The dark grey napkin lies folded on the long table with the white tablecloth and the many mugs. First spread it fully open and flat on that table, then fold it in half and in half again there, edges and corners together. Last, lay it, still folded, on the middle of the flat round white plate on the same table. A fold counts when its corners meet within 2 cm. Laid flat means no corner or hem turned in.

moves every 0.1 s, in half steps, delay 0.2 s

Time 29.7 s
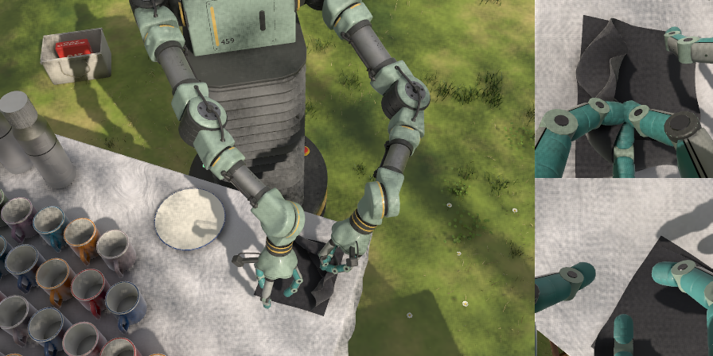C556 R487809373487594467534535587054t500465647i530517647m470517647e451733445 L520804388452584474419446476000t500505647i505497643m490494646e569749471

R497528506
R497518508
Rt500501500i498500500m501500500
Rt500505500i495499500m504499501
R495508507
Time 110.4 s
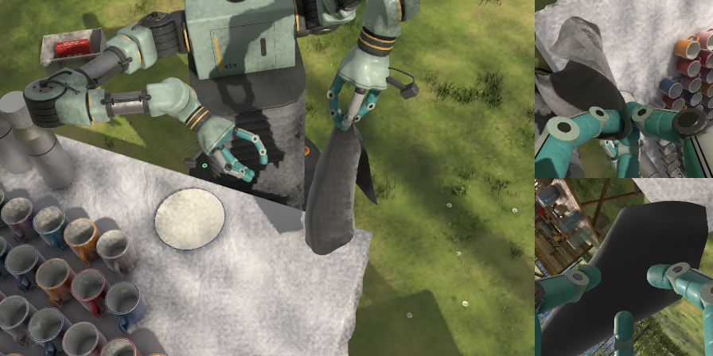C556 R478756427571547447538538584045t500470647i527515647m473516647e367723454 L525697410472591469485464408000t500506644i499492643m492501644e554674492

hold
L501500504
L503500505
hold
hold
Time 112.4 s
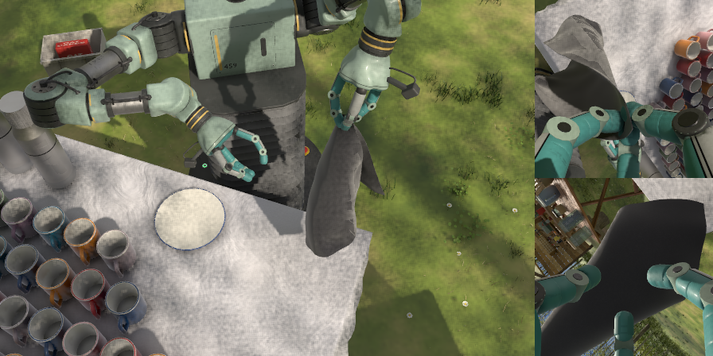C556 R478756427571547447538538584045t500470647i527515647m473516647e367723454 L526697411472591469485463408000t500506644i499492643m492501644e555674492

hold
hold
hold
hold
hold
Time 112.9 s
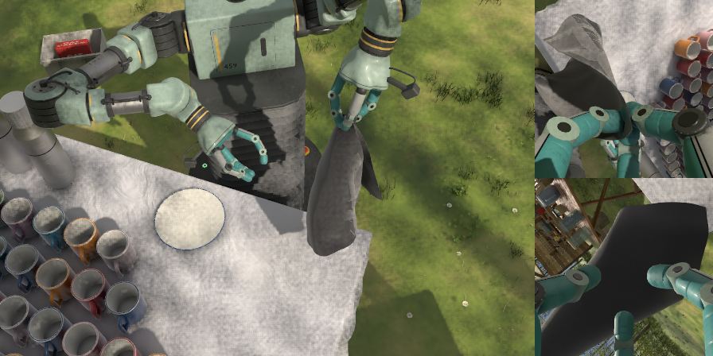C556 R478756427571547447538538584045t500470647i527515647m473516647e367723454 L526697411472591469485464408000t500506644i499492643m492501644e555674492

hold
hold
hold
hold
hold
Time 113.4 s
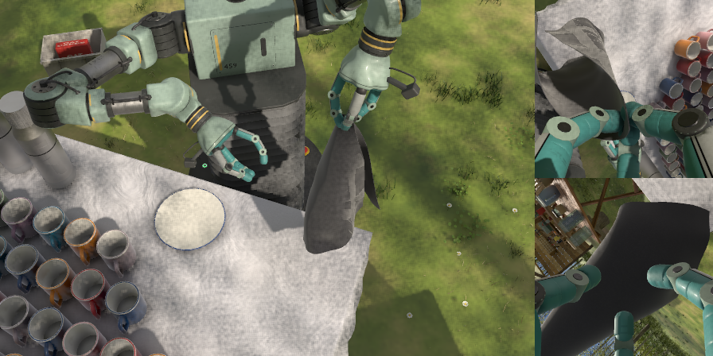C556 R478756427571547447538538584045t500470647i527515647m473516647e367723454 L526697411472591469485464408000t500506644i499492643m492501644e555674492

hold
hold
hold
hold
hold
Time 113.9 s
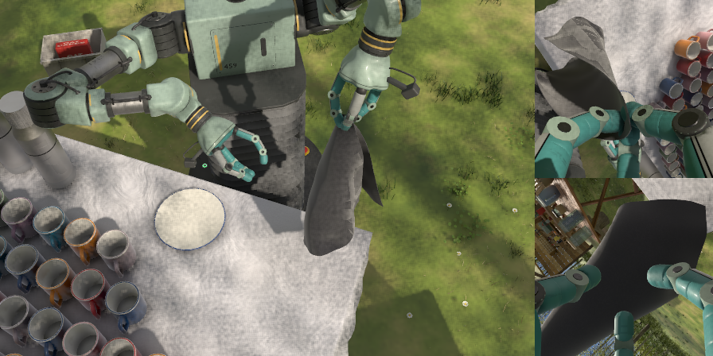C556 R478756427571547447538538584045t500470647i527515647m473516647e367723454 L526697411472591469485464408000t500506644i499492643m492501644e555674492

hold
hold
hold
hold
hold
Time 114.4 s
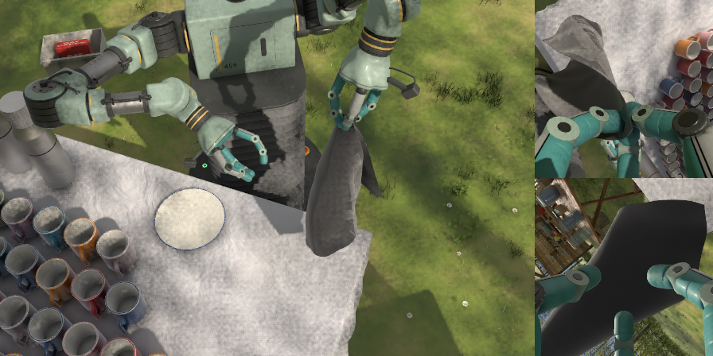C556 R478756427571547447538538584045t500470647i527515647m473516647e367723454 L526697411472591469485463408000t500506644i499492643m492501644e555674492

hold
hold
hold
hold
hold
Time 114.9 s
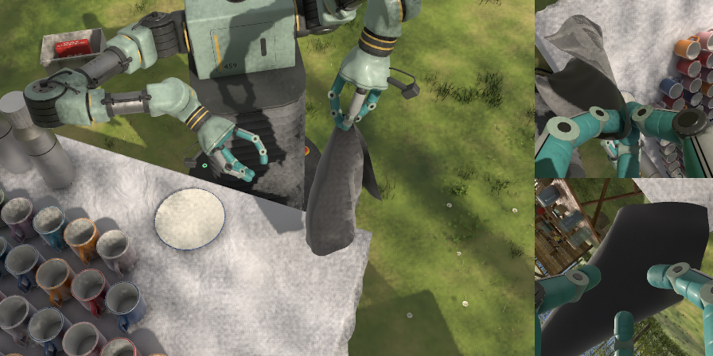C556 R478756427571547447538538584045t500470647i527515647m473516647e367723454 L526697411472591469485464408000t500506644i499492643m492501644e555674492

hold
hold
hold
hold
hold
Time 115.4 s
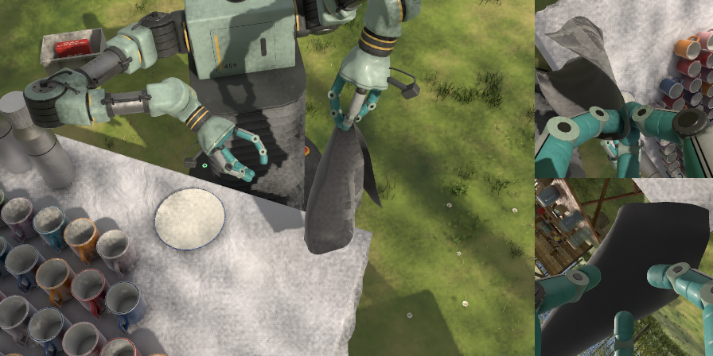C556 R478756427571547447538538584045t500470647i527515647m473516647e367723454 L526697411472591469485464408000t500506644i499492643m492501644e555674492

hold
hold
hold
hold
hold
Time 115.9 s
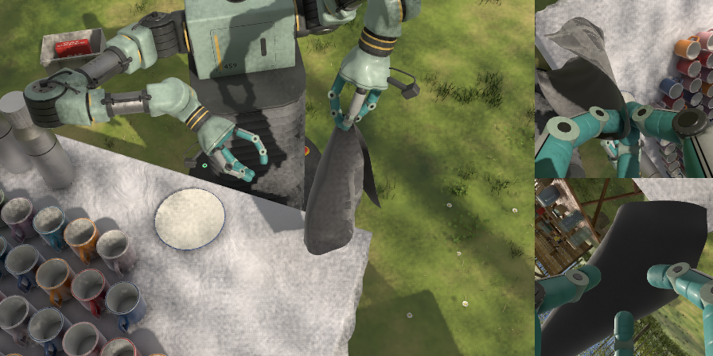C556 R478756427571547447538538584045t500470647i527515647m473516647e367723454 L526697411472591469485464408000t500506644i499492643m492501644e555674492

hold
hold
hold
hold
hold
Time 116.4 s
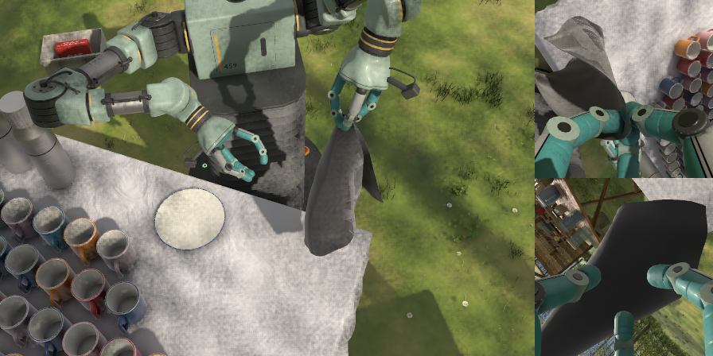C556 R478756427571547447538538584045t500470647i527515647m473516647e367723454 L526697411472591469485463408000t500506644i499492643m492501644e555674492

hold
hold
hold
hold
hold
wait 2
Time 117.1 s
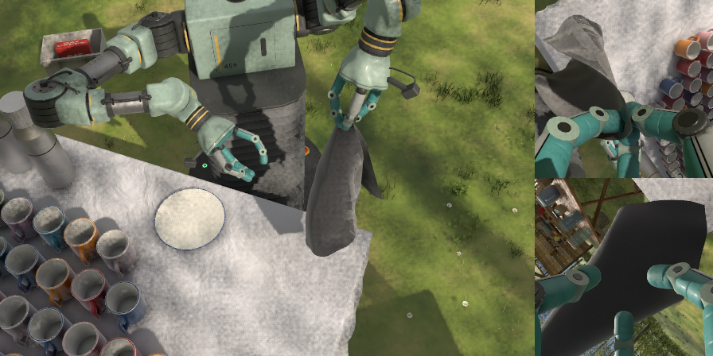C556 R478756427571547447538538584045t500470647i527515647m473516647e367723454 L526697411472591469485464408000t500506644i499492643m492501644e555674492

hold
hold
hold
hold
hold
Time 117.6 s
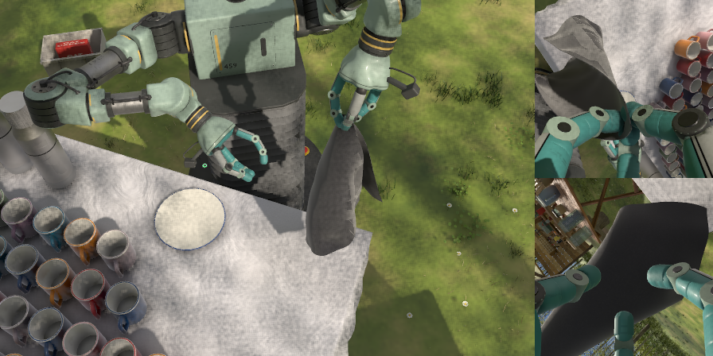C556 R478756427571547447538538584045t500470647i527515647m473516647e367723454 L526697411472591469485464408000t500506644i499492643m492501644e555674492

hold
hold
hold
hold
R500494502 L499494504
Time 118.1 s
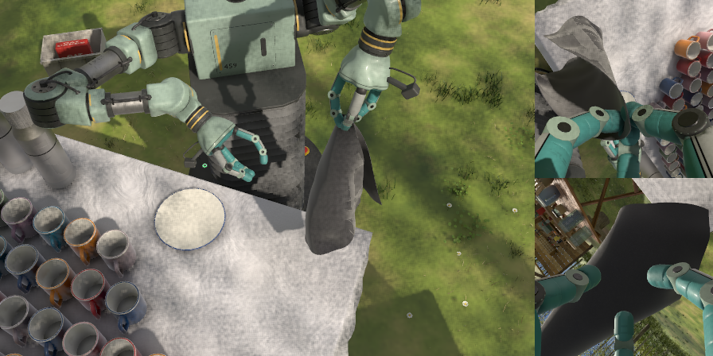C556 R478756427571547447538538584045t500470647i527515647m473516647e367723454 L526697411472591469485464408000t500506644i499492643m492501644e555674492

R500484502e500490500 L499484504e497490493
R500466502e500472500 L499466504e497472493
R500446502e500452500 L499446504e495454493
R502432502e500440500 L501432504e489446492
R502432502e500440500 L501432504e489446492
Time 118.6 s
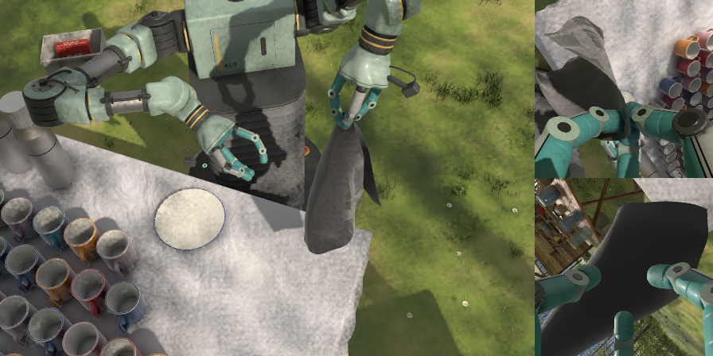C556 R478754427571547447538537584045t500470647i527515647m473516647e366721454 L526695411472591469485464408000t500506644i499492643m492501644e555673492

R502436502e500444500 L501436504e491448490
R500446502e500450498 L500446502e497450493
R500458502e501458496 L500458502e507452495
Le507470497
hold
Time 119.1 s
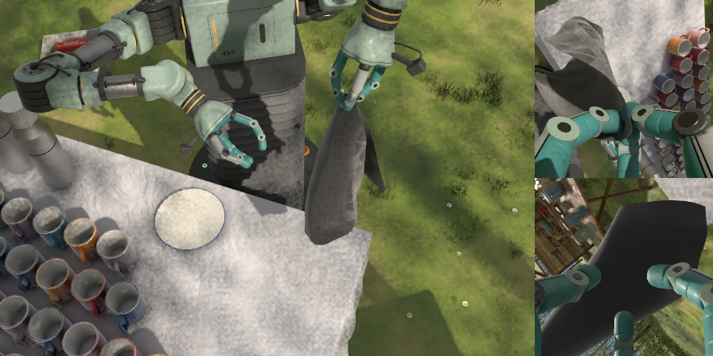C556 R478741427571547447538538584045t500470647i527515647m473516647e367709454 L526683411472591468485463408000t500506644i499492643m492501644e554661491

hold
hold
hold
hold
hold
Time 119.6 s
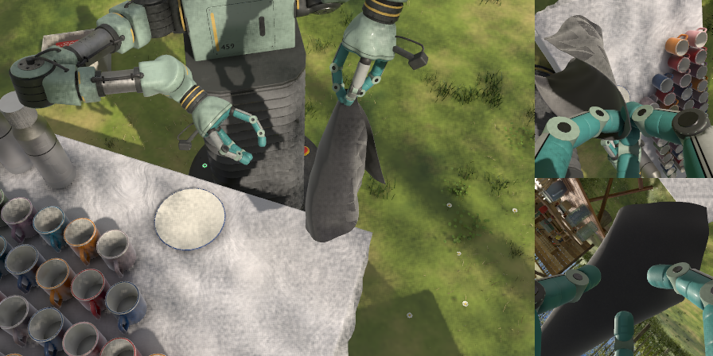C556 R478739426571547447538537584045t500470647i527515647m473516647e366706454 L526680411472591469485463408000t500506644i499492643m492501644e555657492

R501496504
hold
hold
hold
hold
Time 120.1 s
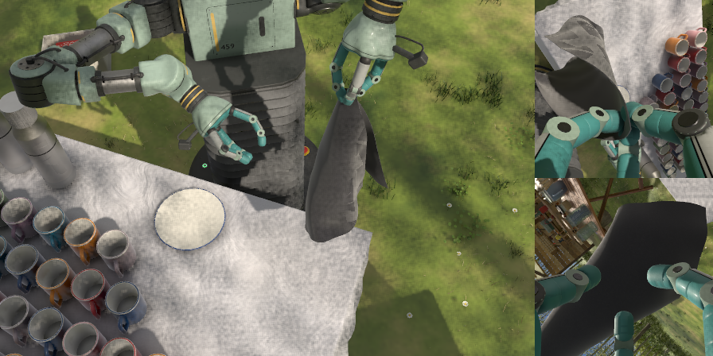C556 R478739427571547447538538584045t500470647i527515647m473516647e367705454 L526680411472591468485463408000t500506644i499492643m492501644e555657492

hold
hold
hold
hold
hold
